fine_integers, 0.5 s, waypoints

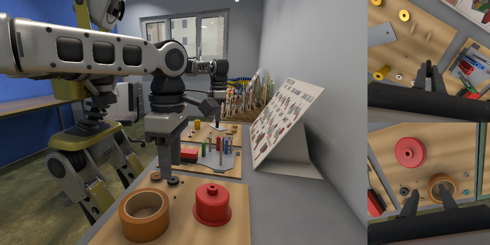R 410 -267 123, 0 0 -100, 1 -100 0, 44. L 446 192 103, 0 0 -100, 25 -97 0, 12. Base. Camera 542 -583 323, -29 91 -30, 95 30 -2
41005,-26749,12350,31390,163,13,4432,44573,19209,10262,-31170,-3919,73,1227,0,0,0

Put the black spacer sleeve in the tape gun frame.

40985,-26753,12320,31397,163,8,4432,51647,6105,12763,-31465,-250,-12,32,2,2,-2
